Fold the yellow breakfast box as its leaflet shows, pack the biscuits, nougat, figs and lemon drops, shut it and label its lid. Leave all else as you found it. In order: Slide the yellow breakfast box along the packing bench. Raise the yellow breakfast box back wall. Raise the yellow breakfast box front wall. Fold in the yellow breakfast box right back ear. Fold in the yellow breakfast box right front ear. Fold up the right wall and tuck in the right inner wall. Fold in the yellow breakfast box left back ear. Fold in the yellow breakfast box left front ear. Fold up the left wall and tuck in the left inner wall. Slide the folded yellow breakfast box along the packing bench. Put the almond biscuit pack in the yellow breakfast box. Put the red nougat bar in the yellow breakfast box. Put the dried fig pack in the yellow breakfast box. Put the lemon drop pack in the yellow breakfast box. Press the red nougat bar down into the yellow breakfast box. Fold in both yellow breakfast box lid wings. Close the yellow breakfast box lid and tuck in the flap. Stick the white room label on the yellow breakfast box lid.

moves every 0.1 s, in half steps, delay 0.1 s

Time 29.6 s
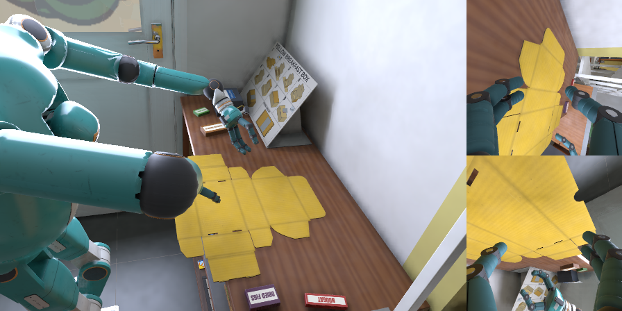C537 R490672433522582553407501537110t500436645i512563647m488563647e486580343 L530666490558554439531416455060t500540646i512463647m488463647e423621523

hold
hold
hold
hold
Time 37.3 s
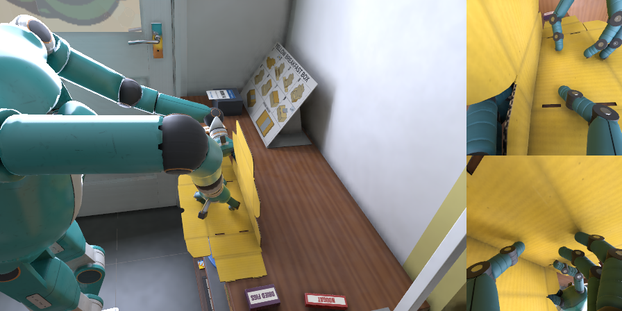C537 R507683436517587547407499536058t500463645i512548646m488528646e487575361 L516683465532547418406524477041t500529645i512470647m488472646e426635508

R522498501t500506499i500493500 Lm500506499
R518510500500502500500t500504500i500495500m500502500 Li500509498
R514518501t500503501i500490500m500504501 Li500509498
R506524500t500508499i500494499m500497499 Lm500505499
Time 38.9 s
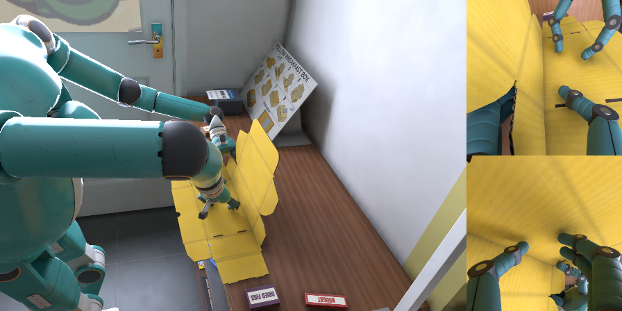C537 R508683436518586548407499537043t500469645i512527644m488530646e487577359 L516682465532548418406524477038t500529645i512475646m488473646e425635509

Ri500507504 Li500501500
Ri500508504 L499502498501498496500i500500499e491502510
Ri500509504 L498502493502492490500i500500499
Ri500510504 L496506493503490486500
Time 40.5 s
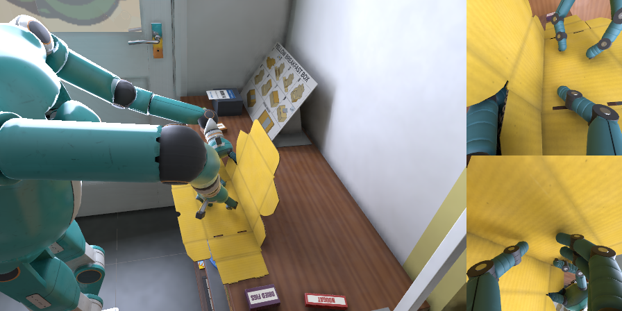C537 R506683436519586547407500537042t500468645i512525646m488531646e487578358 L515683463538546420408529473039t500527645i512471647m488472647e421637510

Ri500526503 Lm500500499
Ri500527503 Lt500505502
R486504497498498500500t500494500i500535501m500506500 L502534499t500506503
R472468495497494497500t500493500i500538500m500507500 Li500506499
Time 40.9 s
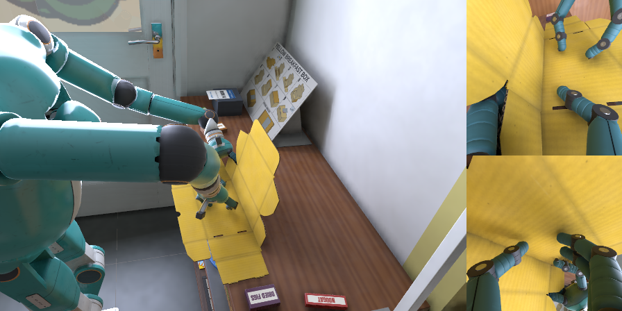C537 R506683436519586547407500537043t500468645i512526646m488531646e488578358 L515683463538546419408529473038t500527645i512471647m488472646e421637510

R462438497495486488500i500532497
R449434500492472473500i500497499 Lt500507503
R431454497488460464500i500481500m500502500
R426468498489456460500i500478501
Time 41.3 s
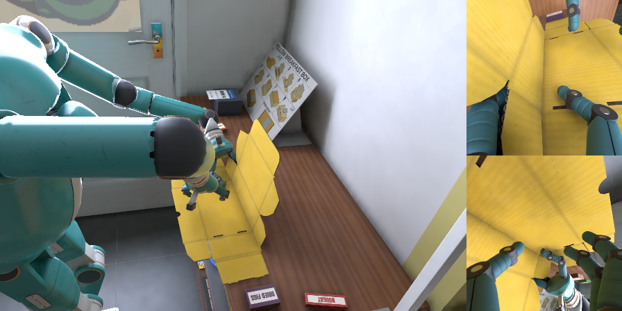C537 R497673435522586546404511526070t500462645i512561646m488537646e487572353 L515683464537546419408529473039t500528645i512472647m488472646e421637510

R428482500488454458500i500486500 Lt500507502
R427504502486456457500i500493500
R430522501486460455500 Lt500507502i500505498
R431542495485462453500e495554577 Lt500507502
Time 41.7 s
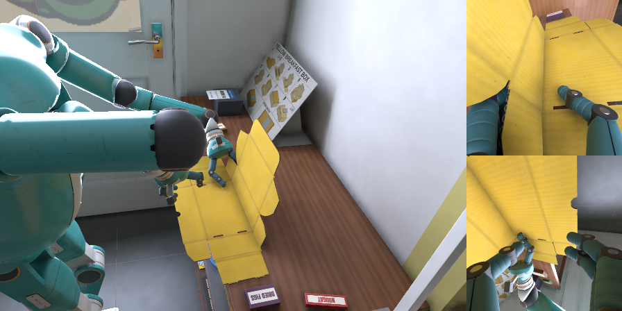C537 R480668435533582547410542490060t500462645i512540647m488538646e487571358 L515683464538546419408529473039t500528645i512472647m488472646e421637510

R434556494485464451500e485570591
R433562496487466451500 Lt500507502
R442566500488474456500
R462576505494488466500 L499536498t500507502
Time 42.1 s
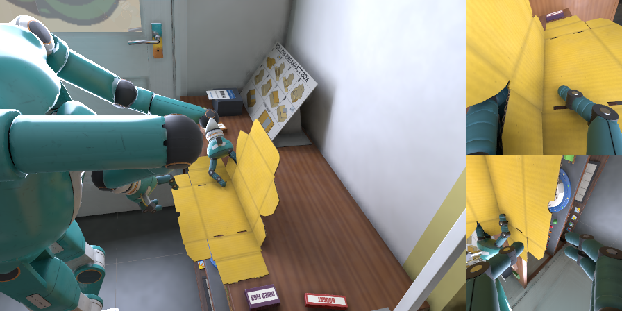C537 R465678434548572550438568462060t500461645i512538647m488538646e484586376 L515683464537546419408529474039t500529645i512472646m488472646e421637510

R479584509501500478500
R490586514506510485500
R498572516507512489500
R501538511 Lt500508502m500500501
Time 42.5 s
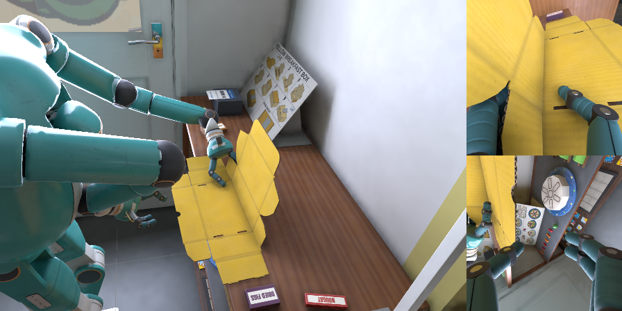C537 R459696436561561551454579460060t500461645i512538647m488538646e475610386 L515683464537546419408529473039t500529645i512472646m488472646e421637510

Li500504499
R502502499
hold
hold
Li500504500
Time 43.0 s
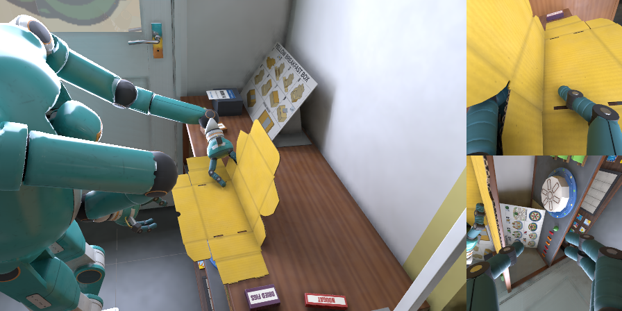C537 R458700438563559550455581463060t500461645i512538647m488538646e472615387 L515683464538546419408529473040t500529645i512472646m488472647e421637510

R504504501
hold
Lm500500499
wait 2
R531502510502500500500e511500480
R555500518e520494470
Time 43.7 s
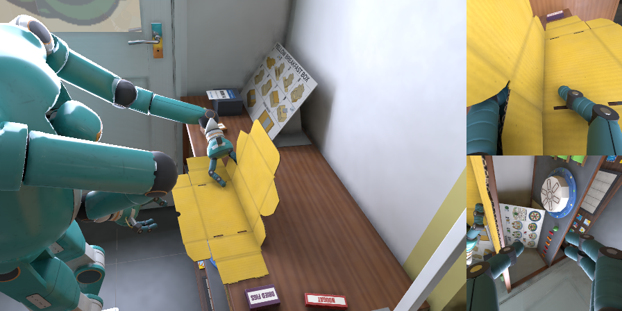C537 R459700438563559550454581463060t500461645i512538647m488538646e472615387 L515683464538546419408529473040t500529645i512472647m488472646e421637510

R552480515502500500500e521474481 Lt500507503
R536456513500500502500e522454493 Li500503499
R530440512497502505500t500498501e528434497
R534434511491502510500t500494501 Li500504498m500501500
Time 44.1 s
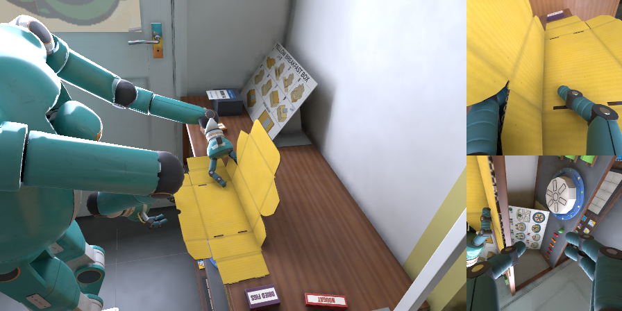C537 R467696440563559551454581463055t500466645i512538647m488538646e476610383 L515683463538546420408529473039t500527645i512472647m488472646e421637510

R546434514485500519500t500492501
R555442518479500526500t500491501 Lt500510502m500501501
R561458519476500529500t500491501 Li500506499
R563474520476500529500
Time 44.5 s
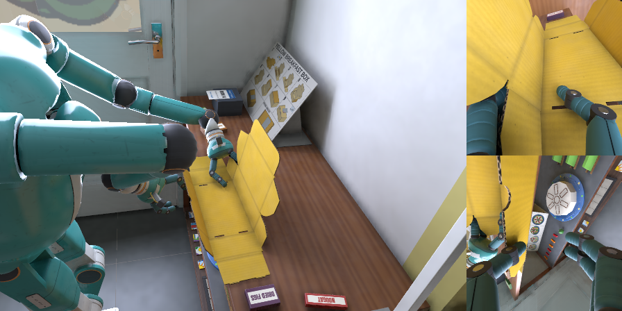C537 R475683442555571544444570456056t500465645i512538647m488538646e483590380 L515683463538546420408529473038t500527646i512471647m488472646e421637510

R564494518479500528500t500490501 Lt500511502
R560508517484500523500t500489501
R538510512490502514500
R516502504t500492500 Lt500511502i500506499
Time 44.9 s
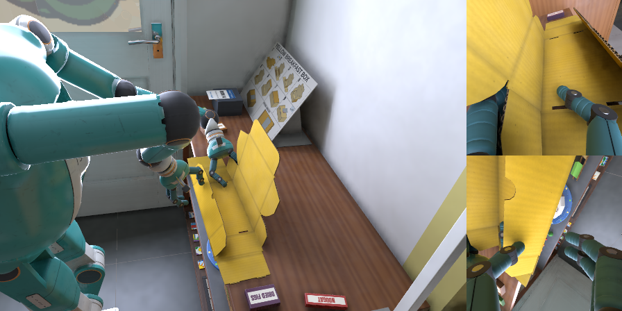C537 R486681446540586532433551446060t500461646i512538647m488538646e483575381 L516683463538546420408529473038t500527645i512471647m488473647e421637510

R497484497500500500500
R485464492 Lm500499500
R476454490t500497500 Li500506498
R475456492500500500500t500499500 Lt500511502i500506498m500499499
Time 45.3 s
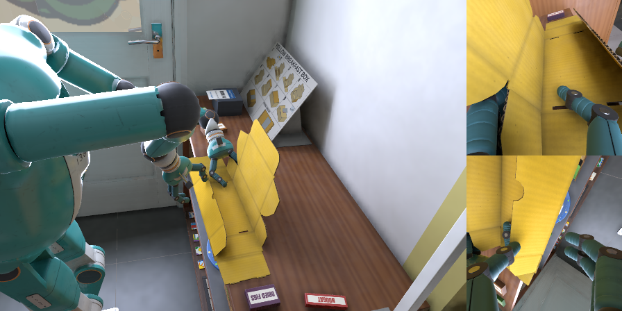C537 R485677445538587531432549446065t500456646i512538647m488538646e483571380 L516683463538545420408529473038t500527645i512472647m488473647e421637510

R487474495t500503500
R496492499500502500500t500506500
Li500506499
Rt500504500
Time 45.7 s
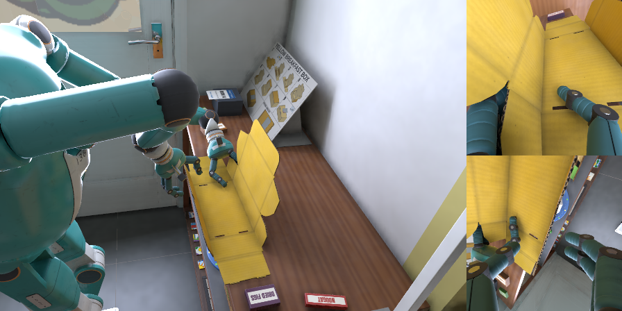C537 R482670444539587531432550447064t500457646i512538647m488538646e483566379 L516683463538545420408529473039t500528645i512472646m488472646e421637510

Lt500512502
R507500498t500497500i500504500m500504500
R524484477506502508500t500488500i500512500m500513500 Lt500512503m500500501
R544466455514506518500t500480500i500520500m500520500 Li500506499
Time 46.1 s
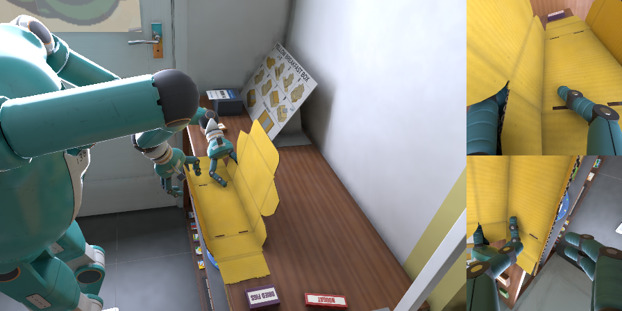C537 R482670444539587531432550447061t500460646i512539647m488538646e483566379 L516683463539545420408529473039t500528644i512472646m488472646e421637510

R555458444517508523500t500475500i500521500m500524500
R562456441515508524500t500476500i500527499m500526500 Lm500501500
R562458443515508524500t500473493i500528493m500528493
R559464447515508522500t500474488i500529487m500528487
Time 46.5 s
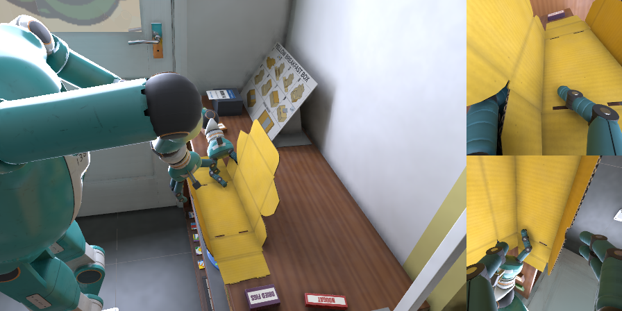C537 R492661432528588539422544456113t500434646i512563647m488565647e485557358 L516683463539545420408529473039t500528645i512472647m488471647e421637510

R546478456512506519500t500474483i500527484m500527484
R533492467506504516500t500482486m500519488
R523502475503502513500 Lt500511503
R523500475503502511500t500496496
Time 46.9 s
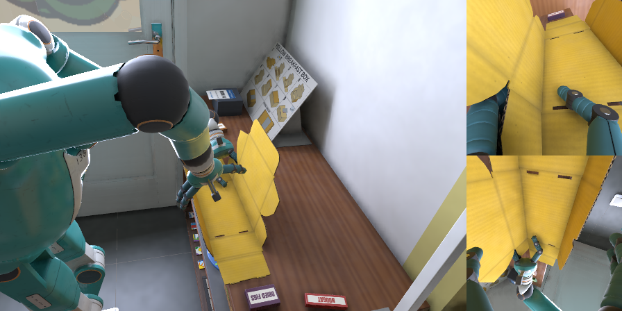C537 R502656423517587546414536464126t500404631i512596633m488597633e481547350 L516683463538545420408529473039t500528645i512472647m488472647e421637510

R525498475506504510500e485468535
R522500477504502509500e497492503
R517508473501500511500e505510481
R517510471501502511500e507514473 Lm500501499
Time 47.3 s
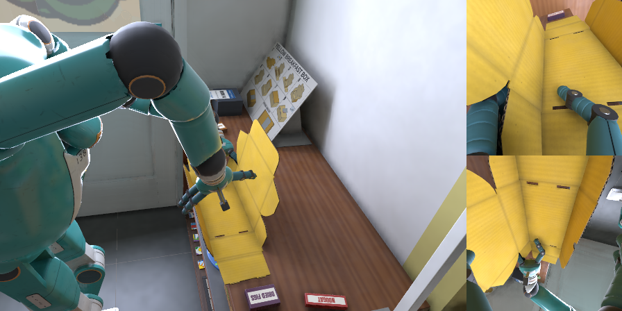C537 R506655417512586549411531466126t500400627i512599631m488600630e479541356 L516683463538545420408529473038t500528645i512472647m488472647e421637510

R518508476501502511500e506512475 Li500505499
R516510477501500511500e507516479 Li500505499
R516508477502500509500e505514479 Lt500512502
R516506477502502509500e503512478 Lm500499501
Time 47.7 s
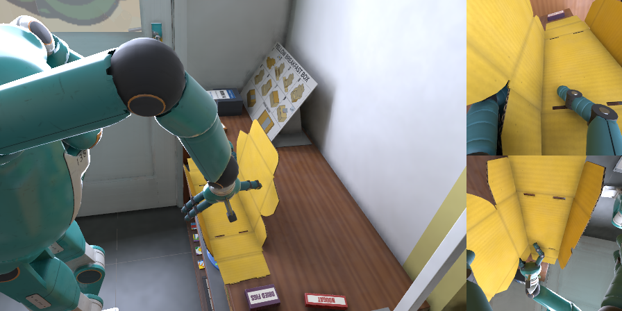C537 R508657412505587550409524467126t500400627i512599631m488600630e480544350 L516683463538545420408529473038t500527645i512472647m488473646e421638510

R523514465502502515500e509526473
R538522446506502524500e514544462
R550526432509504529500e516564451
R555522427509504531500e514576446
